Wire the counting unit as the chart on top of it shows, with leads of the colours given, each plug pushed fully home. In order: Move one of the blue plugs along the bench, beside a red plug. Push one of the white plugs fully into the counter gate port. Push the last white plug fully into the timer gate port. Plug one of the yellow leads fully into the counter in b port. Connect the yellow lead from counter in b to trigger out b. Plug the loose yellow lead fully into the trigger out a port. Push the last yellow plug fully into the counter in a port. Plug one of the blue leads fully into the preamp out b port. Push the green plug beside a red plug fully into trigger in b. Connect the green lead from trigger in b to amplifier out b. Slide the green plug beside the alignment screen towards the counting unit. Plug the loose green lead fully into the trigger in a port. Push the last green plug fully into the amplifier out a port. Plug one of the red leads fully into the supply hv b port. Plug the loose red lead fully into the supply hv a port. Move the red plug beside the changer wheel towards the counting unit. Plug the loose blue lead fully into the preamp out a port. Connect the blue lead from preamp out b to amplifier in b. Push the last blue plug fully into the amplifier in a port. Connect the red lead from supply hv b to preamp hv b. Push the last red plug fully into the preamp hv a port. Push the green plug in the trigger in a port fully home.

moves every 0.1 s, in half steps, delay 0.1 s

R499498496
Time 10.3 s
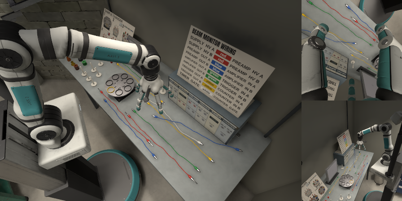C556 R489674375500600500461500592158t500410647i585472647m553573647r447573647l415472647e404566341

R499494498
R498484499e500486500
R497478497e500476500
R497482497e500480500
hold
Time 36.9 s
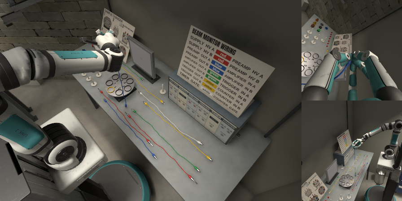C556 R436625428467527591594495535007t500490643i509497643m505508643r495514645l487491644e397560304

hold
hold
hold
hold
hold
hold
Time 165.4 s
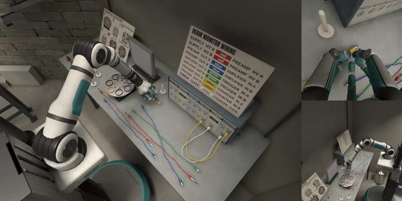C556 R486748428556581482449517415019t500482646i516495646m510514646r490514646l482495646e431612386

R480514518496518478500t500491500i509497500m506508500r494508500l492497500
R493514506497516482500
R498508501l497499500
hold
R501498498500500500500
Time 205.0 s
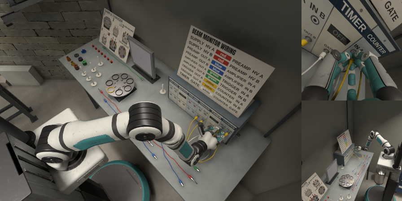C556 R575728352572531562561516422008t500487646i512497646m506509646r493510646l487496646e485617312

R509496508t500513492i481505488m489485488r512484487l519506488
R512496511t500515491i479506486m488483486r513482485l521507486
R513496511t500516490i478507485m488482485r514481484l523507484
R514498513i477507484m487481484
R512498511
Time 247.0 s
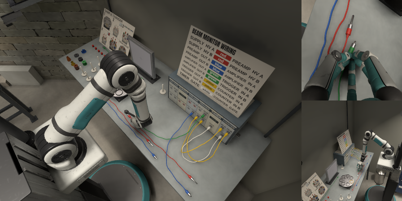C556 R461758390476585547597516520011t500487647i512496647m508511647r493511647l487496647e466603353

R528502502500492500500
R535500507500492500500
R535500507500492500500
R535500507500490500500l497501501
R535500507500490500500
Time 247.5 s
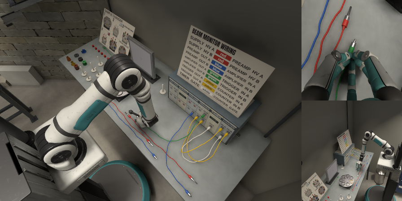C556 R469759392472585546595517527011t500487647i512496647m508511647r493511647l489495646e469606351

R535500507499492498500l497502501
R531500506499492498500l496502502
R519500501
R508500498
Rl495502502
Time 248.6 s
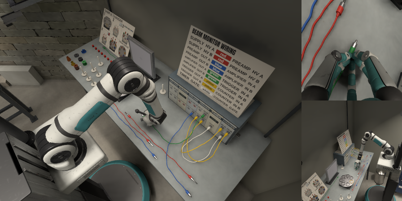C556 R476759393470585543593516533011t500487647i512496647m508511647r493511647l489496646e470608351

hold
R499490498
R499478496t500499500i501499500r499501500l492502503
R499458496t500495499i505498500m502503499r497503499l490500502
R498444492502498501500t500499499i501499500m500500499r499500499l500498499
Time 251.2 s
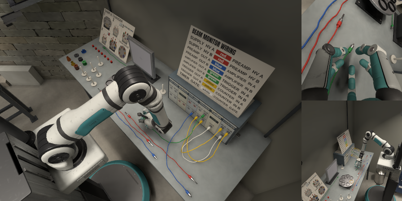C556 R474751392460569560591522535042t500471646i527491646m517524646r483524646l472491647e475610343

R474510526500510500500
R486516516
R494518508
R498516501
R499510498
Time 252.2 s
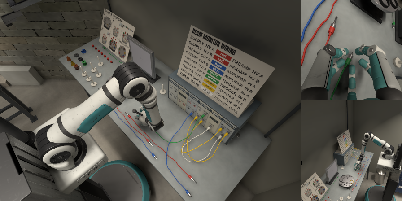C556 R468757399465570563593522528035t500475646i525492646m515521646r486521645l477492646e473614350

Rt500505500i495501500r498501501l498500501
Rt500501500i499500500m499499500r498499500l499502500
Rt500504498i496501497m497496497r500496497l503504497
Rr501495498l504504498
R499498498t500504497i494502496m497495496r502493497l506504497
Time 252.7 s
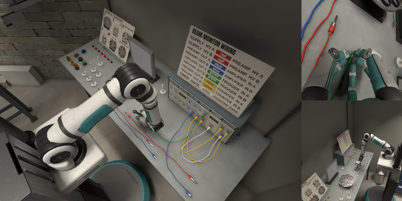C556 R469758399465570563593522528021t500483646i517494646m511515646r491517646l483492646e474614350

R499488498t500506497i492503495m495493495r504490495l509506495
R498476499t500504498i495502497m497496497r502491496l507505496
R497468497t500504498i494502497m496495497r503490495l509507495
R497462497t500503498i495502497r503490494l509507494
R500454500i495502497m497495497
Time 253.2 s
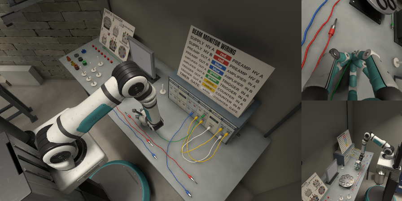C556 R468754399465570563593522528010t500488643i510497642m506509642r494515644l487492644e472611349

R501452502500502500500r502490495l508507495
R504460505499514498500
R510468505499528498500
R516474506498534499500
R521480509498534499500
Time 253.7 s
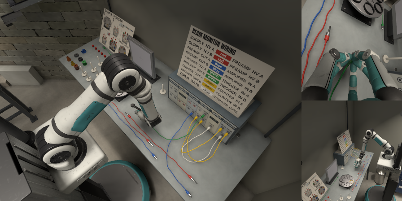C556 R470743400472570566596522517009t500488643i510497642m506508641r495515643l488492644e467600347

R526482509497532497500
R531484508497534497500
R534486509499534496500
R538490510498534494500
R541492511496534495500
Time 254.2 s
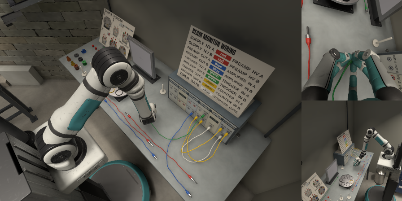C556 R479739403498572569597519482009t500488643i510497642m506508641r495515643l488492644e461594348

R543494513497534497500
R545496512499534496500
R549498511499534496500
R549500513498534499500
R548502515498534499500
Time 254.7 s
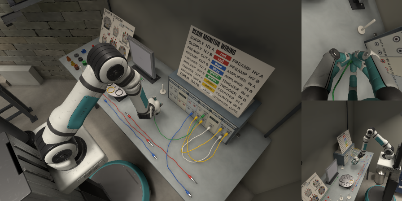C556 R493738407522574564586516452009t500488643i510497642m506508641r495515643l488492644e458594352

R549504517499534498500
R547506518502534499500
R545508518502534501500
R543508521502534501500
R541510521503534503500
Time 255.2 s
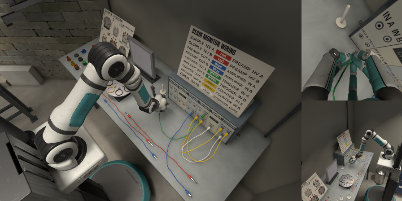C556 R507741412540574554567517427009t500488643i510497642m506508641r495515643l488492644e457598358

R540510522503532503500
R530508518503526503500
R518504513503520503500
R507502504
hold
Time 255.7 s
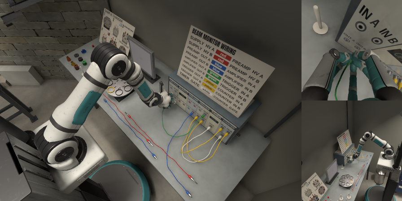C556 R515743417549574545548521414009t500488643i510497642m506508641r495515643l488492644e457602362

hold
hold
hold
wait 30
R504498499499494502500
R508496500497486503500
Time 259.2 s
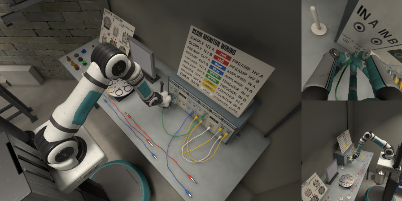C556 R515743417550574545547521414009t500488643i510497642m506508641r495515643l488492644e457602362

R508496500497490503500
R507498502
R505496503
R505496503
R505494503
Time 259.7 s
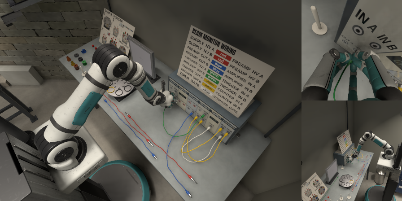C556 R517743418545576546552520417009t500488643i510497642m506508641r495515643l488492644e458602361

R507494502t500503499i495502498r502489496l508507495
Rr502489496
R504496501i495502497m497496498r502489495
Rt500504498i494502496m497495497r503489494l509507494
hold
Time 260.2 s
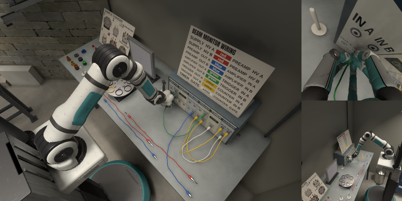C556 R518743419545576546552520417009t500489643i509497642m506508641r495515644l487492644e458602361

Ri494502497m497495497
Rt500504498
hold
hold
Rr503488494
hold
Rl509508494
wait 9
R499500498513502488500t500503498i495502497m498496498r503490495l508506495
R495502495523504477500t500496501i503500501m502502501r499496499l501504499
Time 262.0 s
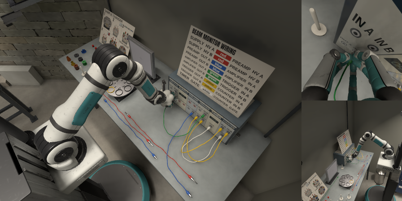C556 R518742419546575547552520417008t500489643i509497642m505508642r495514644l487492644e458602361

R494504493525504472500t500488503i512497504m508510504r493504502l492501502
R494502493527504471500t500486503i516495504m510513504r491507502l488499502
R493502491527504471500i513496503r490507502l488500502
R493502491527506471500t500494501r492505501l491500501
R493506491528506473500m502503501r497502501l496500501
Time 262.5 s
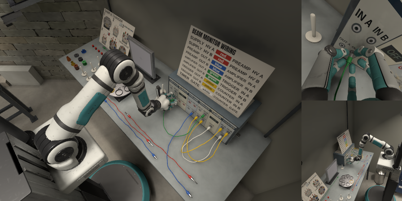C556 R517743418564548560554526420034t500475646i523492646m514520646r486521646l476491646e461611365

R494512493526504474500l499500500
R498514494516502483500l501500500
R499514496r501499500
R499508496
hold
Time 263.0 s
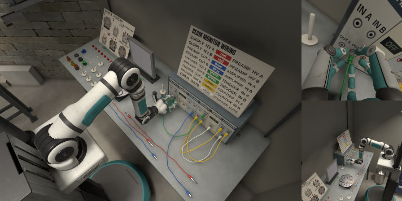C556 R516745417571529563557529423037t500473647i525492646m516521646r484522647l475492646e464625369

hold
Rt500502500i499500500m499499500r502498500l501500500
Rt500505500i496501500m497496500r503495500l504501500
Rt500505500r503495500
Rt500505500i495502500m497496500r504495500l505502500
Rt500505500i495502500m497496500r504495500l505502500
Rt500505500i495502500m497496500r504495500l505502500
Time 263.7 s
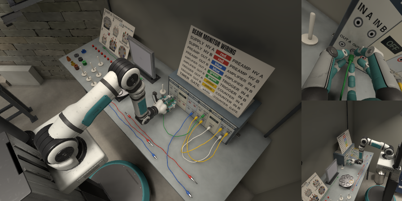C556 R516745417571529564557529423026t500479647i521493647m513517647r488516647l479493647e464626370

Rt500505500i495502500m497496500r504495499l505502500
Rt500505500i495502500m497496500r504495499l505502500
Rt500505500i495502500m497496500r501499499l505502500
Rt500505500i495502500m497495500l501500500
Rt500500499i494502500m497495500
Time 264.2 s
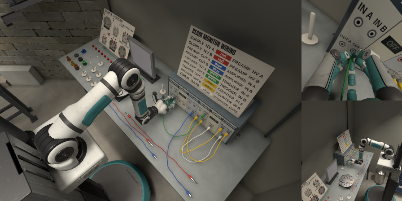C556 R516746417571529564557529423013t500486647i514496647m509512647r492512647l485495647e464626370

Rt500499499i494501499m496495499
Ri494502499m499498499
Rt500505498i494502496m496495496r503495497l507502496
Rt500512495i486505491m492488491r509488492l516505491
R501498498t500517490i478508483m487481484r514481485l524508484
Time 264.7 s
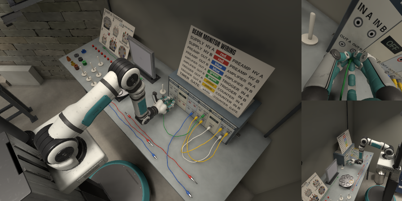C556 R516745417571529564557529423011t500486646i510496648m506509647r491513647l483495647e464626370

R504494499495498505500t500515491i480507485m488482486r512483487l522507486
R506492498491496511500t500511494i484505489m491485489r509486491l518505490
R509492502494496508500t500512493i483505488m490485488r509485489l519505489
R510496505t500513492i481506486m489483486r511483487l521506487
R513496511t500515491i479507485m488481485r512482486l523507485
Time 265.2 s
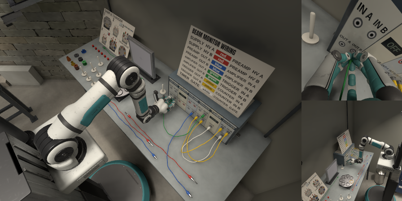C556 R517745417568536564557529423008t500488646i509497646m505509646r492511646l485496647e464622368

R516496512500500500500t500516490i478507484m488480484r513481485l524507484
R516496512i479507484
R515498510
hold
hold
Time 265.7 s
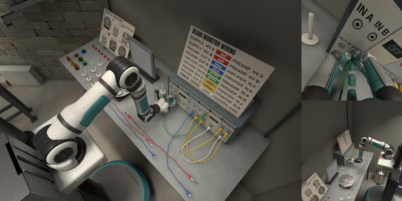C556 R518745418568536564557529423007t500489646i509497646m505508646r492511646l485495646e464622367

R510498507t500512493i483506489m490485489r510485489l519506489
R507498504t500504498i494502497m497495497r504495497l507502497
R505498503t500499500i501500500m501500500r499500500l499500500
R504498501
R502498499m500500499r500500499
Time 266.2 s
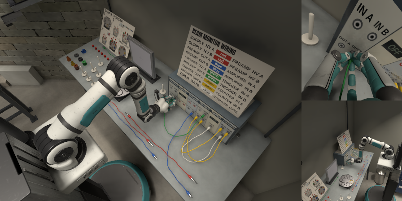C556 R518745418568536564557529423010t500487646i510496646m506509646r491512646l483495647e464622368

R499498496t500499499i500500499m500501499r500501499l500500499
R495498491t500497499i502499499m501502499r499502499l498499499
R490498488t500499500m501501500r499501500l499500500
R485488484495500505500t500496500i505498500m503504500r497503500l496499500
R482476480489500512500t500493501i510497501m506508501r495506501l494498500
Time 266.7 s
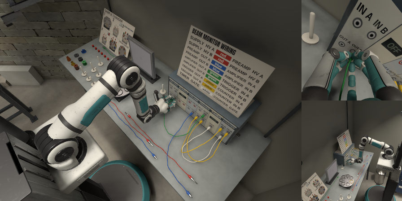C556 R516745417568537564557529423014t500484646i512496645m507511645r490514646l482494647e464621367

R484462480484500517500t500489501i513496501m508510501r494508501l491497500
R482454482479500523500t500489501i513496501m509510501r493509501l490496500
R480444483477500527500r496506500l494497500
R477442486479498527500t500503500i498501500m499498500r501498500l503500500
R464458498485486519500t500509500i492503500m495493500r505493500l508503500
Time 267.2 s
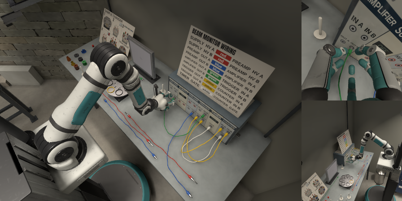C556 R511734412558559555552526418041t500472647i527491647m516522646r483523646l471491646e457601361

R448482515493472512500t500513500i489504500m493491500r507491500l511504500
R442502537498466509500t500505500i493502500m496494500r507491500l511504500
R442512558500464506500t500505500i495502500m497496500r503496500l505502500
R439518571501462504500t500503500i496501500m498497500r503496500l505502500
R441522577501464502500t500507497i492503496m495493496r504494496l507502496
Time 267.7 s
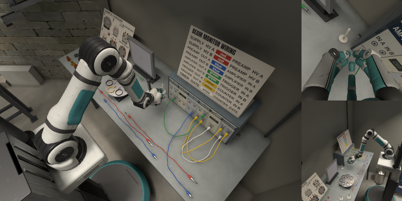C556 R496732422536567564569527433018t500483647i516495647m510514647r490514647l483495647e451593358

R444526581501464502500t500501500i498501500m499499500r501498500l502500500
R445526582502464501500l501500500
R448528579502466499500t500498501
R449530577501466498500
R452534580501466498500
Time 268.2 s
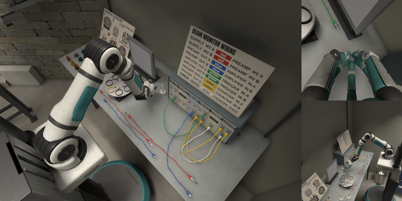C556 R481740445514567573587527459013t500485647i514496647m508512647r491512647l486495646e449602369

R457536583503466495500
R470532569503470495500
R481526551501474496500
R491514527
R498502507500496500500
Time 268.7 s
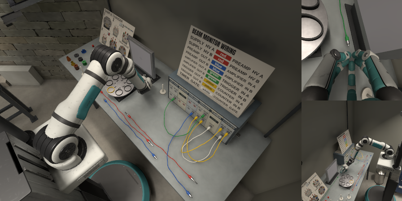C556 R472749464496567574596523484013t500485646i514496647m509512647r491512647l486495646e448616378

R499498496500498500500
hold
hold
R488500532
R474504563502500499500
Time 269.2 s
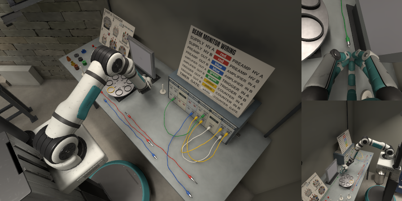C556 R471750465495567574596523485013t500485646i514496647m509512647r491512647l486495646e448617379

R470510569
R475512557
R482510540
R488510522
R494510508
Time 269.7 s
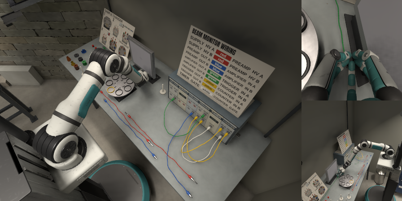C556 R465753481495567574596523486013t500485646i514496647m509512647r491512647l486495646e443625385

R498508501
R498508499
R499508496
R504502491
R508500483
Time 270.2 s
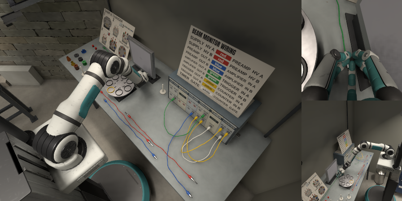C556 R464756482495567575596523486012t500485646i514496647m509512647r493511646l488495646e442628386

R516498475l498501501
R520498467r498501500l497501501
R523498462
R521498459
R521498457l500500501
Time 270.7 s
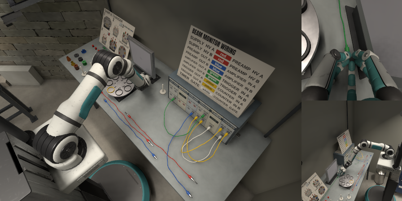C556 R469756474495567574596523486013t500485646i514496647m509512647r491512646l486496646e446626384

R520498455l501500500
R518496453
R515496452
R515498450
R515498452
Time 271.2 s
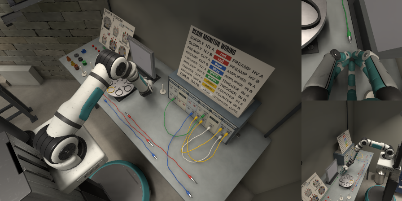C556 R474756461495567575596523486014t500485646i514496647m509512647r491512646l486496647e452622378

R516498454
R516500454
R515500452
R518496453
R518494455
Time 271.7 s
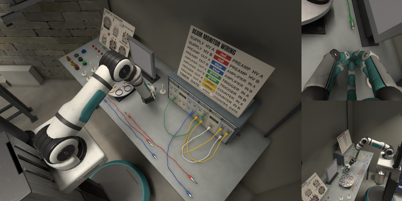C556 R478756450495567575596523486014t500485646i514496647m509512647r491512646l486496647e456620374

R519498457
R514498469
R507498479
R503498489
hold
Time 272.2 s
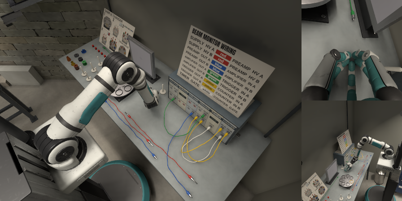C556 R482756442495567575596523486014t500485646i514496647m509512647r491512646l486496647e460618370

hold
hold
R491492519498492501500
R481484541496484499500
R479480550496482499500
R480480554496484499500
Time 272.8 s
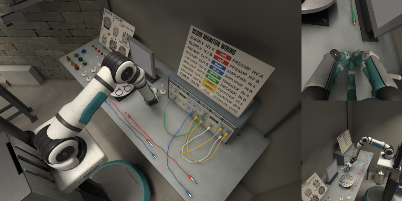C556 R480754446491568573597522491014t500485646i514496647m509512647r491512646l486496647e459618371

R472484570498490501500
R463490590500496500500
R458496593
R460498586
R460502578
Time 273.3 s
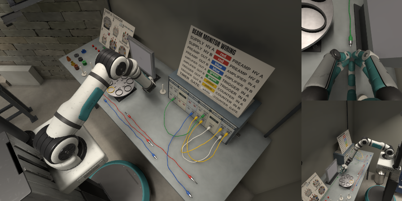C556 R472752467485569571598522498014t500485646i514496647m509512647r491512646l486496647e451621379

R457502568
R461504553
R469504538
R481512520
R492516509
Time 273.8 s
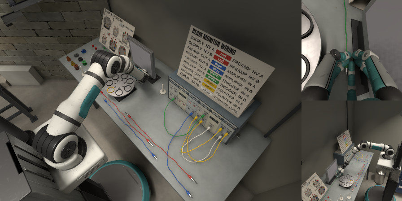C556 R461754486486569571598522498014t500485646i514496647m509512647r491512646l486496647e442629387

R498516499
R499512498
R499510496
Rr495500502
Rm499500500
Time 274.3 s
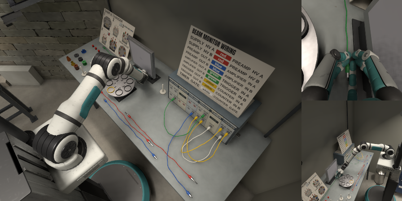C556 R461757487486569571598522498012t500485646i514496647m509512647r495512645l486496647e442632387

Rr495500502
Rr494500502
Rr493500502
R502502491l499499500
R506500486r493500502
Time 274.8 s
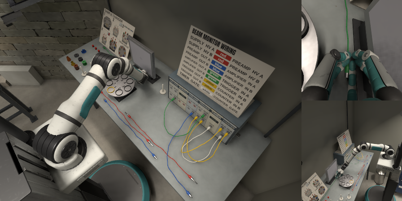C556 R461757487486569571598522498013t500485646i514496647m509512647r494512646l487496646e442632387

R512500478r494501502
R518498470
R523498464l498501501
R524500460r499500500
R523500458r501500500
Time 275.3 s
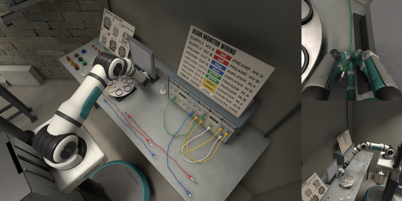C556 R464757481486569571598522498015t500485646i514496647m509512647r488512648l487494646e445630385

R520500455l498502501
R518500455r501500500
R518498455r501500500
R517496458r501500499
R517498458r501499499
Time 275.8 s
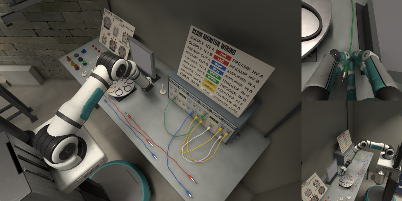C556 R471758468486569571598522498014t500485646i514496647m509512647r490513648l486495647e451626380

R515498456
R514496454
R512496455
R512498455
R515498456
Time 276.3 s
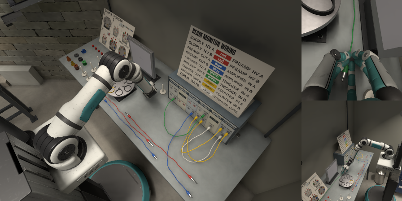C556 R474757458486569571598522498014t500485646i514496647m509512647r491512647l486496647e455623377

R516500456
R515500458
R514500461r500499500
R507498475
R503498489
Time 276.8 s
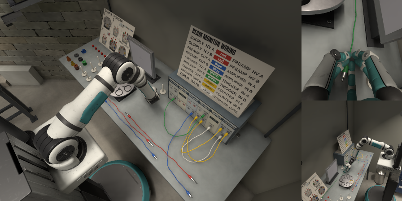C556 R478758447486569571598522498014t500485646i514496647m509512647r491512647l486496647e459621372

Rr500500499
hold
hold
hold
R503500489500494500500
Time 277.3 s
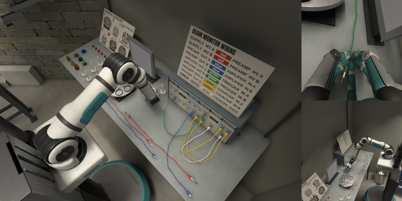C556 R478758446486569571598522498013t500485646i514496647m509512647r492512646l486496647e460621371

R509502479500488500500
R513500473500480500500r500500501
R514498469500474500500
R514498469500472500500
R514498469500474500500l497501501
